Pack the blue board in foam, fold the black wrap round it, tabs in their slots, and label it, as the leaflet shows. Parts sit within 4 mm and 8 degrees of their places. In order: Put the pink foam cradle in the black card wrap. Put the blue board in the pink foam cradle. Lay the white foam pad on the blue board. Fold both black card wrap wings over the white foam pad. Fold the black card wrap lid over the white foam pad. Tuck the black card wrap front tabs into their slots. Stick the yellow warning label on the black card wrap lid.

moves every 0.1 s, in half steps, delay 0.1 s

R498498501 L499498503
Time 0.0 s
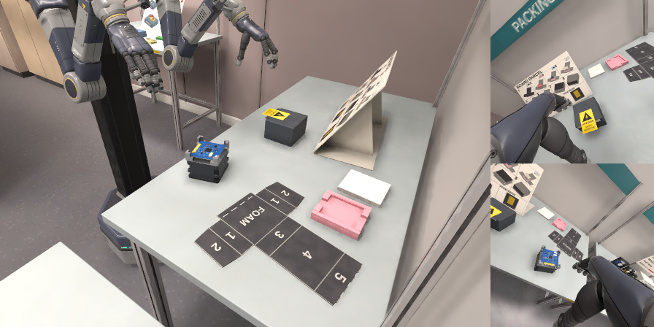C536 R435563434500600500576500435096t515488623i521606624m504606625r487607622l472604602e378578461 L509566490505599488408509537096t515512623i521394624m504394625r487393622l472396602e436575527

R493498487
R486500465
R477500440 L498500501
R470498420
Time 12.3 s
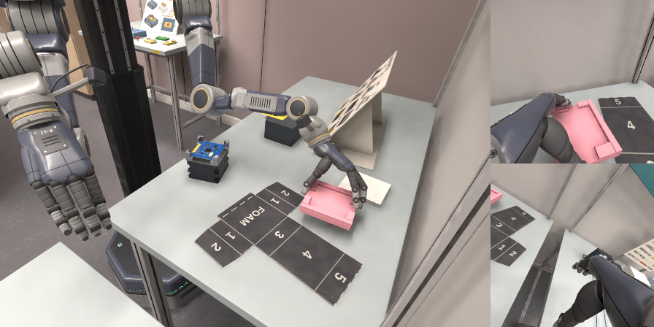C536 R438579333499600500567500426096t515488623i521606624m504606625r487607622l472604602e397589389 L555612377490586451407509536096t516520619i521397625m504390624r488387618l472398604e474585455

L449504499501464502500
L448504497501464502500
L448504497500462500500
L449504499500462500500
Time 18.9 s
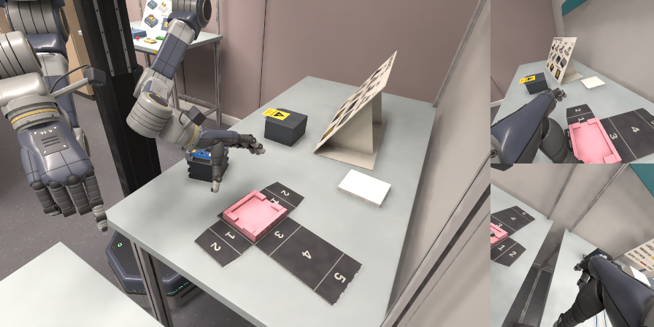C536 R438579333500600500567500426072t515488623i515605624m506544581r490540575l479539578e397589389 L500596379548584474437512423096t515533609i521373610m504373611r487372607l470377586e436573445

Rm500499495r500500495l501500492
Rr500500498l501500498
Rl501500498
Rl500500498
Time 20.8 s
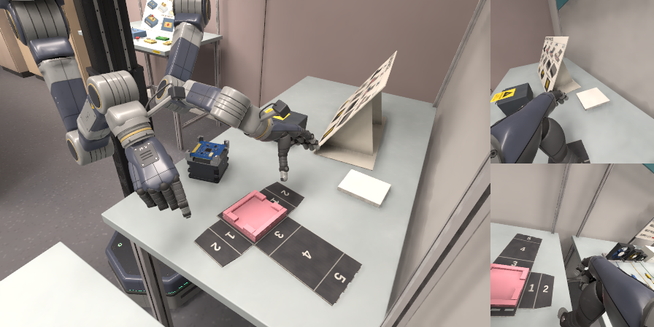C536 R476596354530595509540495409042t515507622i515585620m506543574r490540566l479539560e401598410 L543598394546585475438511422096t515526615i521381616m504380616r487378612l472385594e455577445

R581538550508522480500t499501496i500502500 L594502537500498500500t500502499
R581538550508522480500 L594504537501498502500
R581536550508520480500t500500499 L594502537
R578534547508520480500 L588502533
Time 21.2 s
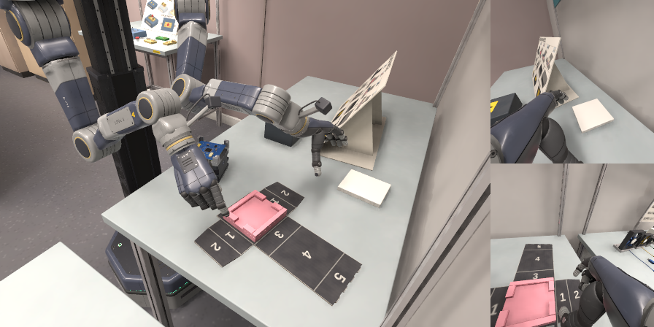C536 R495604364545589509525497403042t515508619i515586619m506543574r490540566l479539559e403599415 L564599402545586477440510421096t515528614i521379614m504379616r487378612l472385594e467574443

R570530543509518482500 L578502530498498501500
R552522533505514485500 L557500524
R531514521503508490500 L536498517
R513506512502504495500 L516498509
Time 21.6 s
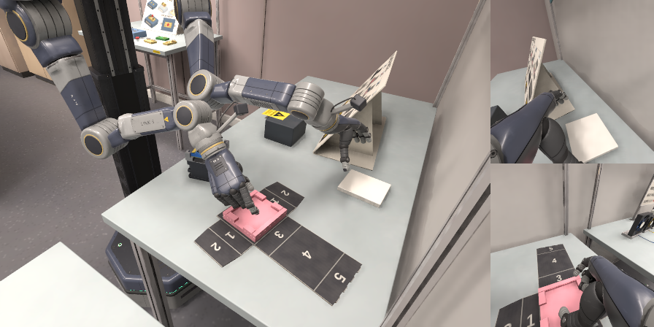C536 R510610372556583507513499401042t516508619i515586619m506543574r490540566l479539559e407598417 L580600408545586476440509420096t515528614i521379614m504379616r487378612l472385594e476571443

L503498503
R498500501
hold
hold
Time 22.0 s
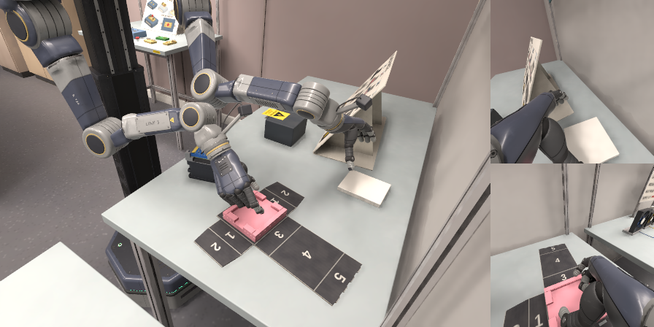C536 R511611373557582507512500401042t516508619i515586619m506543574r490540566l479539559e407598417 L581600408545586476440509420096t515528614i521379614m504379616r487378612l472385594e477571443

R498498501
hold
R496498499 L496498501
hold
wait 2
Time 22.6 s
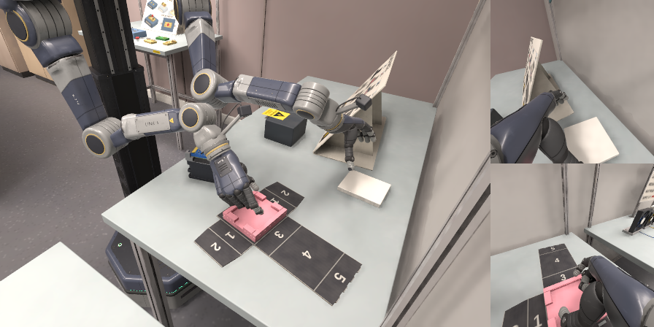C536 R511611373557582507512500401042t516508619i515586619m506543574r490540566l479539559e407598417 L581600408545586476440509420096t515528614i521379614m504379616r487378612l472385594e477571443

R499510503 L498498501
R497522503
R497530503
R497530503
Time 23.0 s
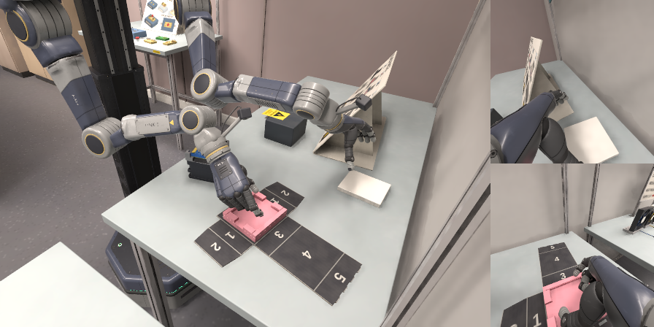C536 R510613373557582507512500401042t516508619i515586619m506543574r490540566l479539559e406598418 L581600408545586476440509420096t515528614i521379614m504379616r487378612l472385594e477571443

R497528503
R496526501
R496522501
R494520502
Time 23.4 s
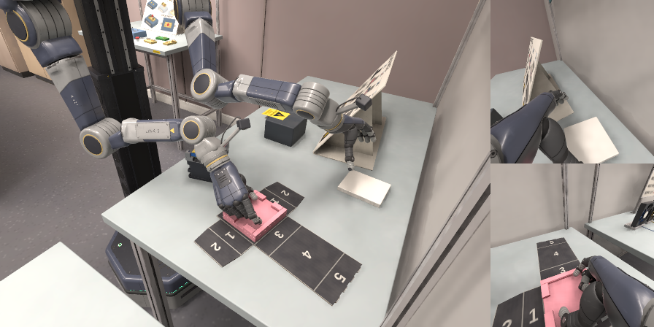C536 R510620373557582507512500401042t516508619i515586619m506543574r490540566l479539559e404599419 L581600408545586476440509420096t515528614i521379614m504379616r487378612l472385594e477571443

R491514503501496502500
R487512505501490502500t498500500
R482510504501484502500
R479510505501482502500 L498498501
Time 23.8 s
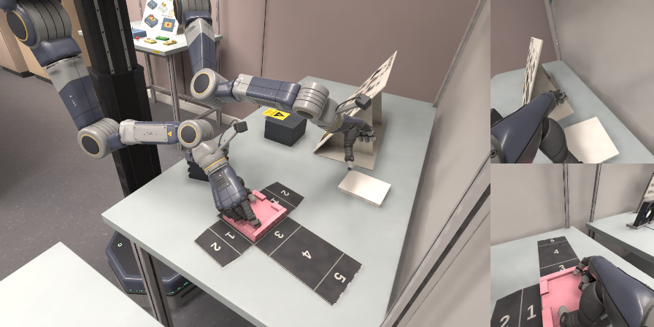C536 R509621374557581509516499401042t518508619i516588619m506543574r490540566l479539559e402600419 L581600408545586476440509420096t515528614i521379614m504379616r487378612l472385594e477571443

R477510506501482502500t496499499i498498500
R477510506501480504500t495498499i498497500
R479510505501480504500
R479510505501480502500t495499500
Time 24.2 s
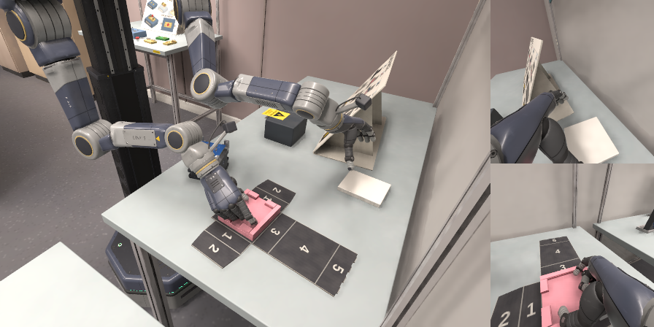C536 R505621375555582517531499405043t516507618i515587619m506543574r490540566l479539559e397601420 L581599408545586476440509420096t515528614i521379614m504379616r487378612l472385594e477571443

R479510505501480502500i499497500
R479510505501480502500
R479512505501480502500t495499500
R479512507501480502500
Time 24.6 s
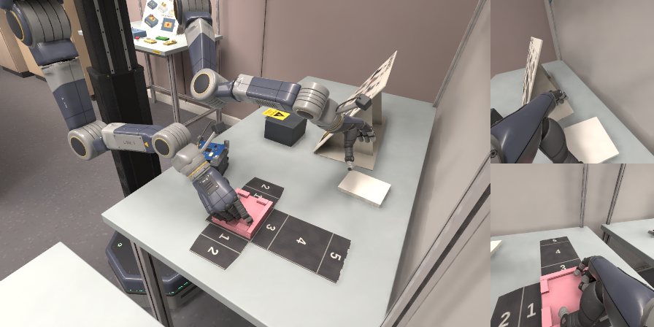C536 R502621375553582524543499410043t516507618i515587619m506543574r490540566l479539559e394602420 L581600408545586476440509420096t515528614i521379614m504379616r487378612l472385594e477571443

R481510507501482504500i500496500
R483510506501486502500t494499500
R489510506501492502500i500496501
R493508505
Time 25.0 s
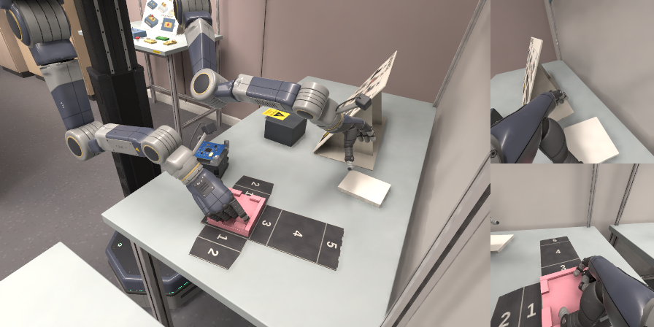C536 R499621376550581530553499415042t516507618i515586619m506543574r490540566l479539559e393602420 L581600408545586476440509420096t515528614i521379614m504379616r487378612l472385594e477571443

R495492504i500498501
R495472504
R499450503i500501500
R498444501t503500500i500502499
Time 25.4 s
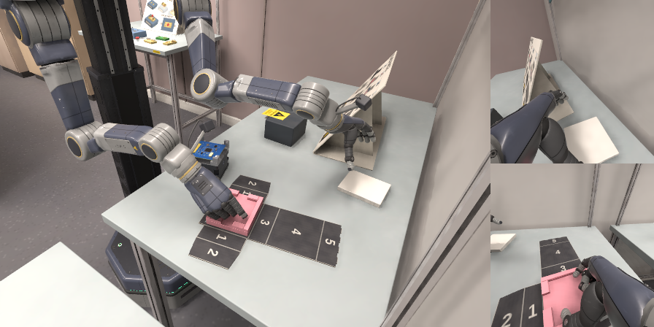C536 R498617377548582531554500416042t511507618i515583620m506543574r490540566l479539559e394602419 L581600408545586476440510420096t515528614i521379614m504379616r487378612l472385594e477571443

R499456503t504501500i500503499
R499470503t504501500
R499486503
R500494500
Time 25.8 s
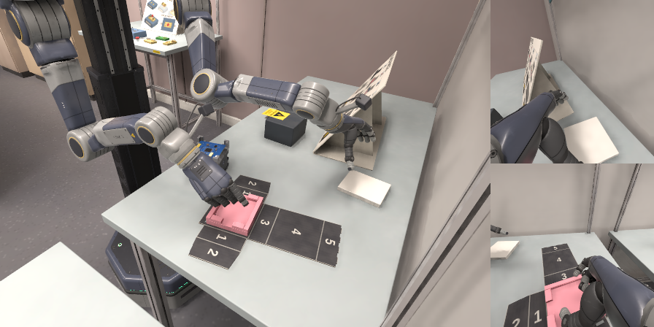C536 R498609377548582531554500416042t514507618i515586619m506543574r490540566l479539559e396601417 L581599408545586476440509420096t515528614i521379614m504379616r487378612l472385594e477571443

hold
hold
hold
L499496503
L502492499499500498500
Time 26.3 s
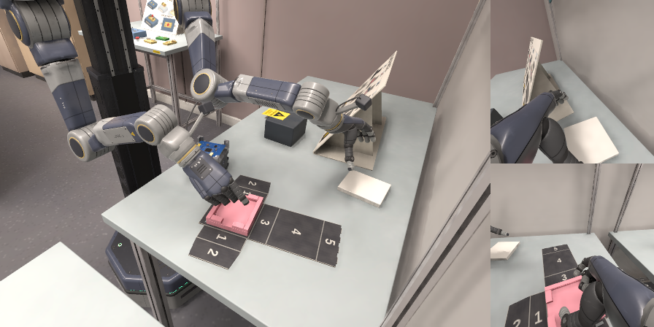C536 R498609377548582531554500416042t515508618i515587619m506543574r490540566l479539559e396601417 L581599408545586476440510420096t515528614i521379614m504379616r487378612l472385594e477571443

L506484498497500497500
L507478495494498496500e516496503
L509474495492498496500e522500509
L511472494492498496500e527502512
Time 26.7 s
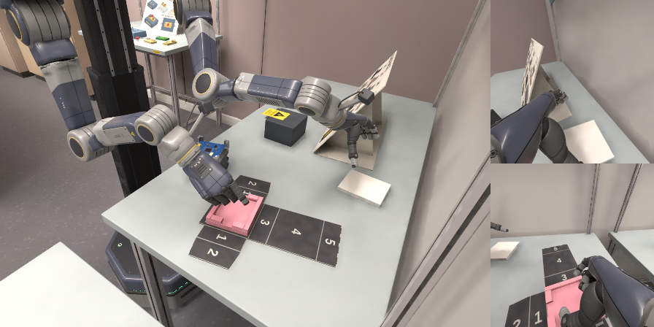C536 R498609377548582531554500416042t515508618i515587619m506543574r490540566l479539559e396601417 L583595407547584474441508420096t515528614i521379614m504379616r487378612l472385594e479571444

L512466492492500494500e530502513
L511464490491500493500e531502515
L509466488492500494500e534500518
L504470488492502496500e537500521
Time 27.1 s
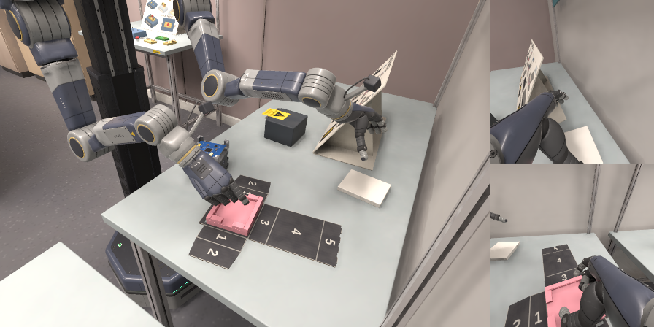C536 R498609377548582531554500416042t515508618i515587619m506543574r490540566l479539559e396601417 L586588404551580469442506419096t515528614i521379614m504379616r487378612l472385594e486572447

L502474489494502496500e538502523
L500482489494502496500e538502525
L499488490e539500527
L495496493500502500500e539496527
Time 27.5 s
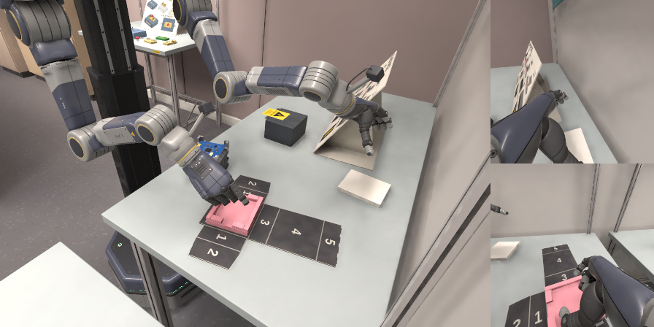C536 R498609377548582531554500416042t515508618i515587619m506543574r490540566l479539559e396601417 L586584401553577465441504419096t515528614i521379614m504379616r487378612l472385594e494572453

L493504498503504501500e535498528
L490512501503504503500e534498530
L489520506504502505500e533498529
L489526510506500504500e531496527
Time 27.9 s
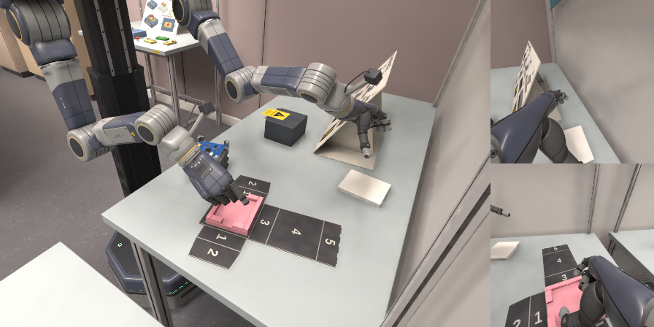C536 R498609377548582531554500416042t515508618i515587619m506543574r490540566l479539559e396601417 L584587401551579467440505420096t515528614i521379614m504379616r487378612l472385594e501572459

L490530514508500506500e528494526
L489530517509500507500e525494523
L490530519508500506500e520496521
L490528519508500506500e517496519
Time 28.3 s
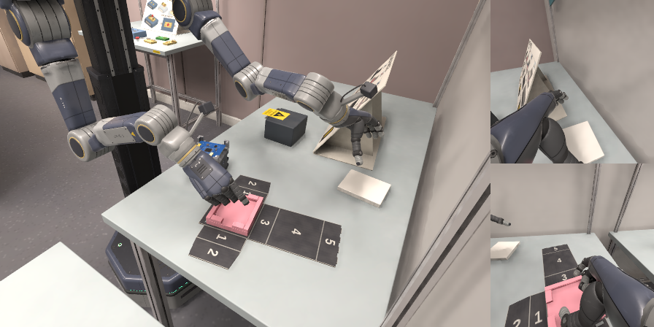C536 R498609377548582531554500416042t515508618i515587619m506543574r490540566l479539559e396601417 L583593404548583471440508421096t515528614i521379614m504379616r487378612l472385594e506572464

L491524518506498506500e515494514
L493520515506498504500e512494511
L494514513e507498508
L496508508503500501500e503498503
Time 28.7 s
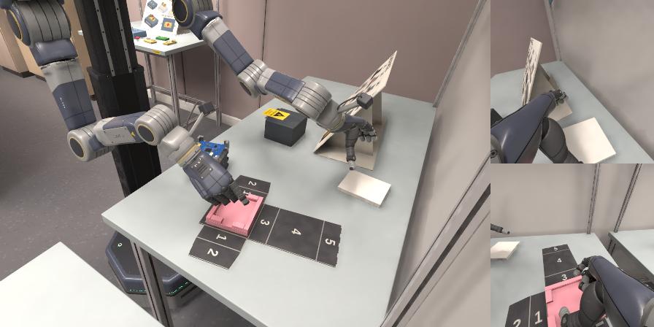C536 R498609377548582531554500416042t515508618i515587619m506543574r490540566l479539559e396601417 L581599408546586476440510420096t515528614i521379614m504379616r487378612l472385594e509572468

hold
hold
hold
hold
R494490508491488499500t500496504i500504506
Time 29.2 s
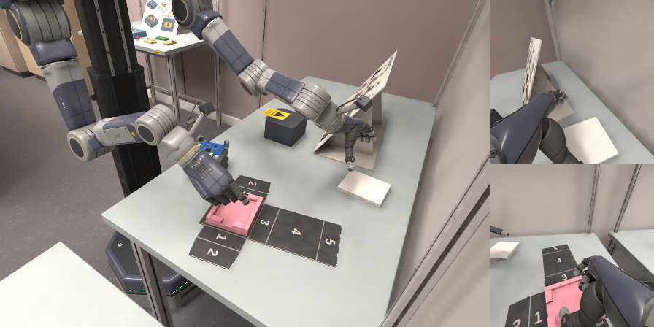C536 R498609377548582531554500416042t515508618i515587619m506543574r490540566l479539559e396601417 L581600408545586477440510420096t515528614i521379614m504379616r487378612l472385594e509572468

R491480516484476497500t501486506i501515506
R490476519482472498500t495484504i501515503
R490476519480470497500t498489501
R490476519480470497500t501495500
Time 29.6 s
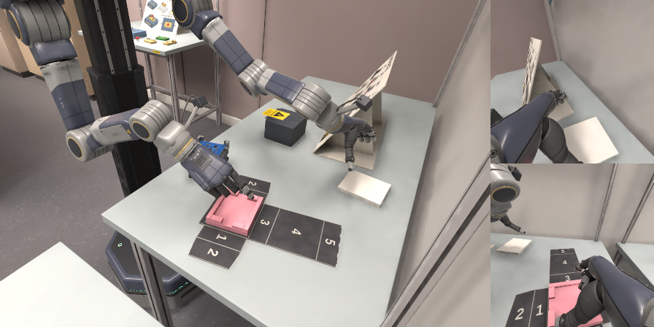C536 R496604380544585529570488429066t512492624i515603624m506543574r490540566l479539559e394601417 L581600408545586477440510421096t515528614i521379614m504379616r487378612l472385594e509571468

R490476519480470497500i500501500
R490476519480470497500
R490474520480468497500
R490476519480468497500
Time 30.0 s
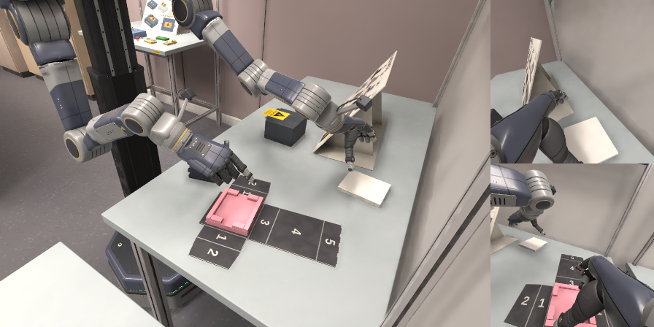C536 R494600384540588526582478447069t515490624i515604624m506543574r490540566l479539559e394601416 L581600408545586477440510421096t515528614i521379614m504379616r487378612l472385594e509571468

R490478519480470497500
R488480521482470498500
R488480521482470498500
R489482523480470497500
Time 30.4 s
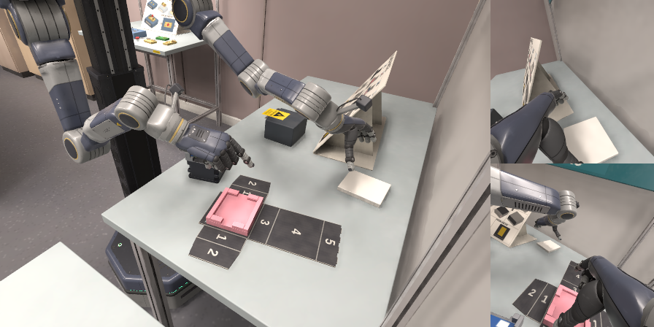C536 R492595388536591520592470474069t515490624i515604624m506543574r490540566l479539559e394601414 L581600408545586477440510421096t515528614i521379614m504379616r487378612l472385594e509571468

R487484524480470497500
R485486524480470497500
R486488526480470497500
R486492526482470496500
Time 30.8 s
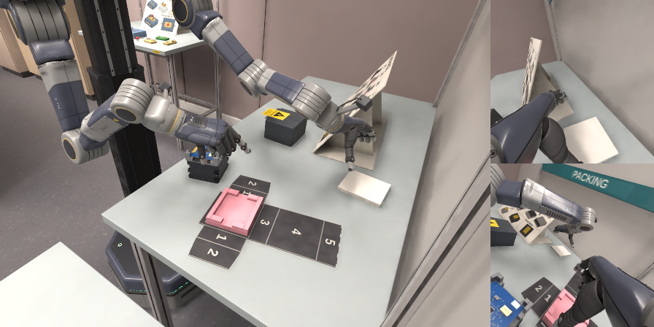C536 R490592392534593514594466498069t515490624i515604624m506543574r490540566l479539559e394600413 L581600408545586477440510421096t515528614i521379614m504379616r487378612l472385594e509571468

R486494526482470498500
R484494527480470498500
R485496529480468497500
R485498529480468497500
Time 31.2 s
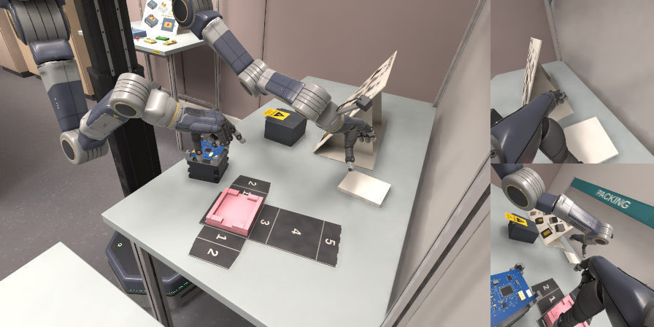C536 R486591398534594508590466528069t515490624i515604624m506543574r490540566l479539559e394600412 L581600408545586477440510421096t515528614i521379614m504379616r487378612l472385594e509571468

R485498529480470497500
R483498529480470497500
R483498529482470498500
R485498529482470498500
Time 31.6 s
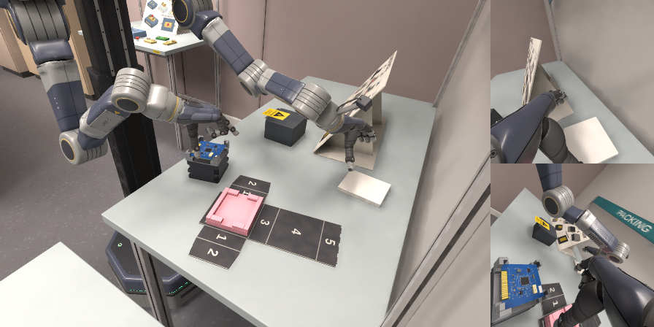C536 R483591404535594501579470553069t515490624i515604624m506543574r490540566l479539559e394600411 L581600408545586477440510421096t515528614i521379614m504379616r487378612l472385594e509571468

R484500527480470497500
R482498527480470497500
R483498529480470497500
R483498529480470498500
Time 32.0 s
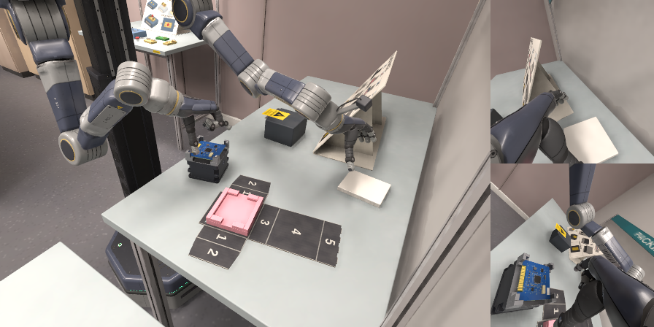C536 R480591410538592495564478574069t515490624i515604624m506543574r490540566l479539559e394600410 L581600408545586477440510421096t515528614i521379614m504379616r487378612l472385594e509571468

R483498529480470498500
R483496529480470497500
R483496529482470496500
R483498529482470498500
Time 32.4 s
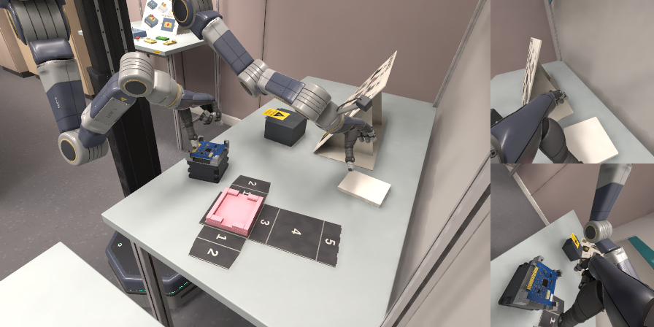C536 R477590415541591490547488587069t515490624i515604624m506543574r490540566l479539559e395599409 L581600408545586477440510421096t515528614i521379614m504379616r487378612l472385594e509571468

R484498527480470498500e507492483
R486498522484476497500
R490498514489484498500
R494498508
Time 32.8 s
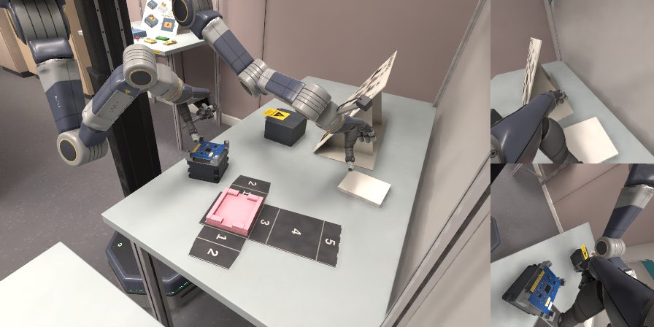C536 R474590421545588487528500596069t515490624i515604624m506543574r490540566l479539559e396598407 L581600408545586477440510421096t515528614i521379614m504379616r487378612l472385594e509571468

R497498503498498501500
hold
hold
hold
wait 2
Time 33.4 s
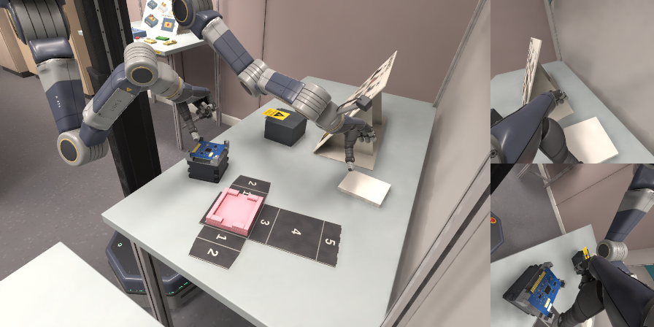C536 R474590421545588487527501596069t515490624i515604624m506543574r490540566l479539559e396598407 L581600408545586477440510421096t515528614i521379614m504379616r487378612l472385594e509571468

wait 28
R500522500
R502544499502500499500
R502554499
R502556499
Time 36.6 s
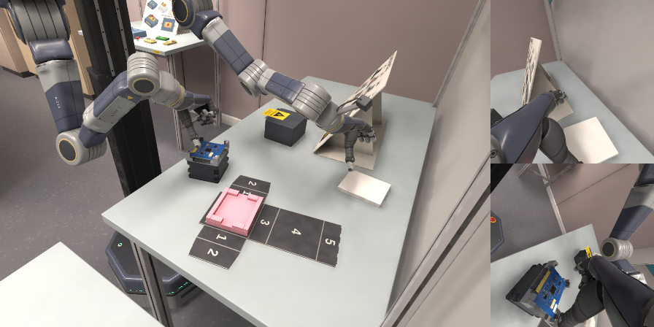C536 R475598421545588488527500596069t515490624i515604624m506543574r490540566l479539559e392600411 L581600408545586477440510421096t515528614i521379614m504379616r487378612l472385594e509571468

R503548501
R501534502
R498526501
R498520501
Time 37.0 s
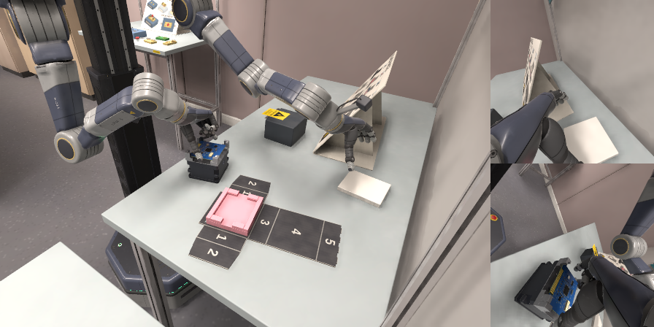C536 R476606421545588488527500596069t515490624i515604624m506543574r490540566l479539559e388602416 L581600408545586477440510421096t515528614i521379614m504379616r487378612l472385594e509571468

R496512501
hold
R498498501
hold
hold
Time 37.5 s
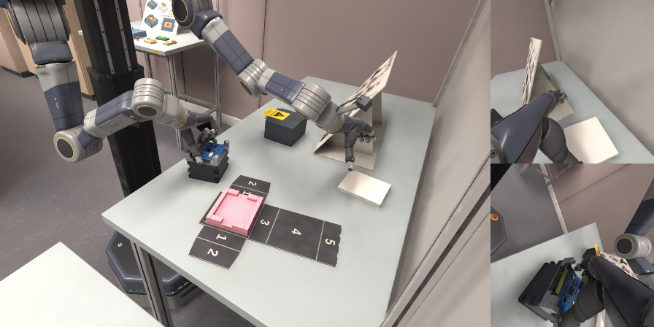C536 R475608421545588488527500596069t515490624i515604624m506543574r490540566l479539559e387602417 L581600408545586477440510421096t515528614i521379614m504379616r487378612l472385594e509571468

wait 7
Rt500507501i500491501
Rt500513501
Rt500506500i500493500
Rt500503500i500495500
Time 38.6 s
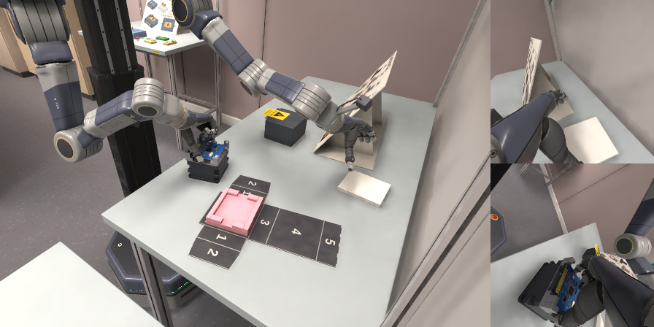C536 R475608421545588488527500596056t515498624i515595625m506543574r490540566l479539559e387602417 L581600408545586477440510421096t515528614i521379614m504379616r487378612l472385594e509571468

Ri500496501
Rt500507501i500493501m500500497r500500497l500501498
Rt500508501i500494501l501500497
Rt500509501i500493501m500500497r500500497l501501497
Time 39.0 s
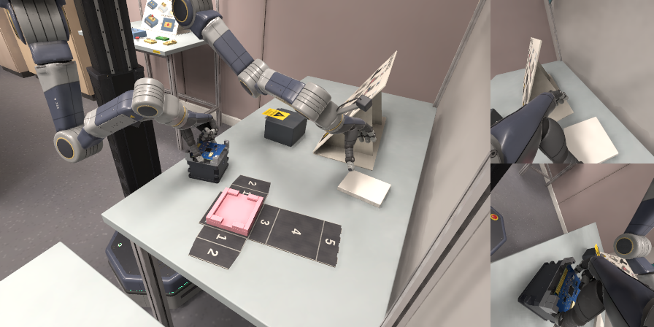C536 R475608421545588488527500596055t515498624i515593626m506543572r490540564l479539557e387602417 L581600408545586477440510421096t515528614i521379614m504379616r487378612l472385594e509571468

Rm500500497r500500497l501501498
Rm500500497r500500497l500500498
R498496501m500500497r500500497l500500498
R498482501
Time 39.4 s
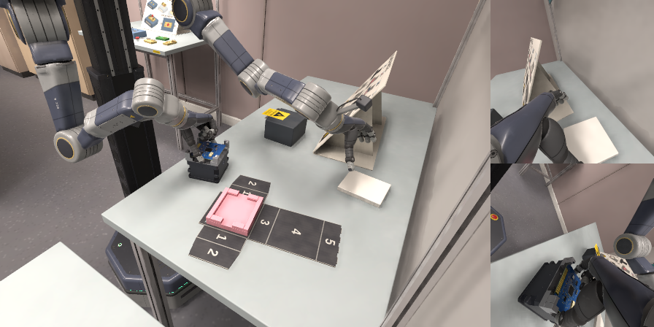C536 R475608421545588488527500596054t515499625i515593626m506543569r490540561l479540555e387602417 L581600408545586477440510421096t515528614i521379614m504379616r487378612l472385594e509571468

R498466501m500500497r500501498l500501498
R496456501
R499450496
R509450478501500502500m500501498r499501499l500501499
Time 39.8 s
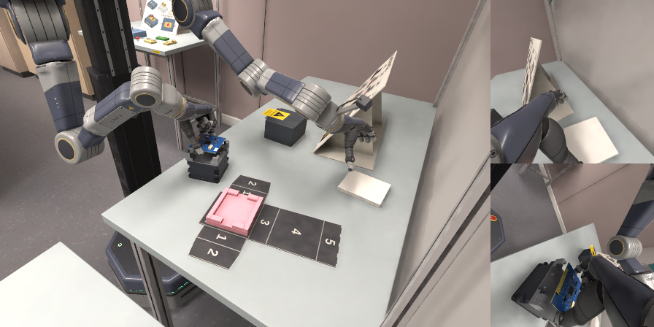C536 R475599420545588487527500596054t515499625i515593626m506543566r490540559l479541553e391600412 L581600408545586477440510421096t515528614i521379614m504379616r487378612l472385594e509571468

R521450459501500504500
R532456436505502507500
R539466418505504507500r500501499
R544482408505504507500
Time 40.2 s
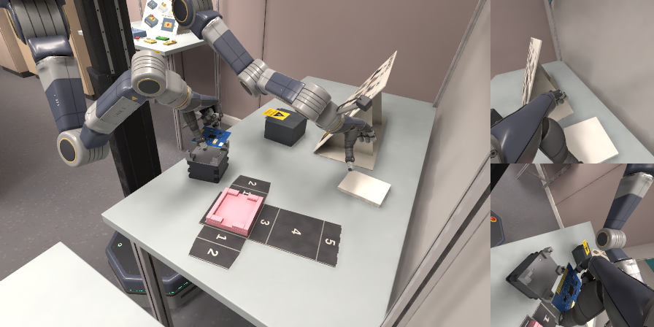C536 R482590407541591489529499596055t515499625i515593626m506544564r490541558l478542552e402593398 L581600408545586477440510421096t515528614i521379614m504379616r487378612l472385594e509571468

R545498410505504507500
R541524418505504507500 L497498503
R535550426505504507500
R530574441505504507500
